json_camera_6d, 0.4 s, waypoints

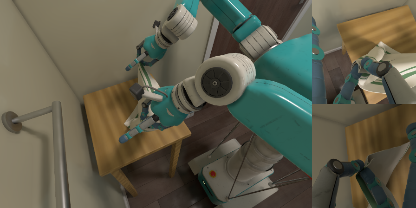R -59 -167 595, -61 29 73, 59 78 19, 0, tips 0 -9 122, 75 0 122, 0 3 118, -75 0 122. L -25 35 382, -60 34 73, -59 -80 -10, 0, tips 0 4 124, 82 0 120, 0 -10 124, -75 0 122. Camera 1383, -3 -62 -78
{"right": {"position": [-0.059, -0.167, 0.595], "rotation": [0.521, -0.550, 0.653, 0.595, 0.782, 0.185], "gripper": 0.000, "thumb": [0.000, -0.009, 0.122], "index": [0.075, 0.000, 0.122], "middle": [0.000, 0.003, 0.118], "ring": [-0.075, 0.000, 0.122]}, "left": {"position": [-0.025, 0.035, 0.382], "rotation": [-0.548, 0.486, -0.681, -0.587, -0.803, -0.102], "gripper": 0.000, "thumb": [0.000, 0.004, 0.124], "index": [0.082, 0.000, 0.120], "middle": [0.000, -0.010, 0.124], "ring": [-0.075, 0.000, 0.122]}}

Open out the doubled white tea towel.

{"right": {"position": [-0.117, -0.200, 0.591], "rotation": [0.409, -0.637, 0.653, 0.571, 0.737, 0.361], "gripper": 0.000, "thumb": [0.000, 0.015, 0.103], "index": [0.075, 0.000, 0.122], "middle": [0.000, -0.024, 0.094], "ring": [-0.076, 0.000, 0.122]}, "left": {"position": [-0.029, 0.029, 0.356], "rotation": [-0.632, 0.221, -0.743, -0.434, -0.895, 0.104], "gripper": 0.000, "thumb": [0.000, -0.013, 0.114], "index": [0.084, 0.000, 0.117], "middle": [0.000, 0.012, 0.110], "ring": [-0.076, 0.000, 0.122]}}
